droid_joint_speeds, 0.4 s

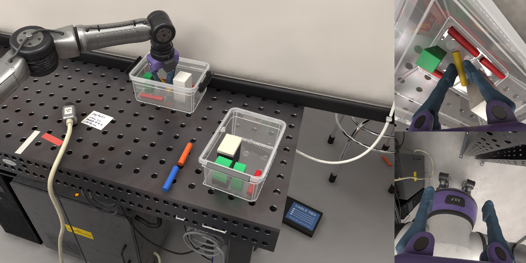R joints 121 10 -75 100 -56 102 -83, 308 9 1080, 0 0 -100, 0 -100 0, 100. L joints -22 102 11 48 97 -87 -75, 318 828 888, -7 14 -99, 60 80 8, 13. Torso joints 99. Camera 715 -10 1540, -24 69 -68, 95 33 0

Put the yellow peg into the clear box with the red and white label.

[0.00, 0.00, 0.00, 0.00, 0.00, 0.00, 0.00, 0.00, -0.04, -0.04, 0.00, 0.03, 0.00, 0.06, 0.02, 1.00, 0.000]
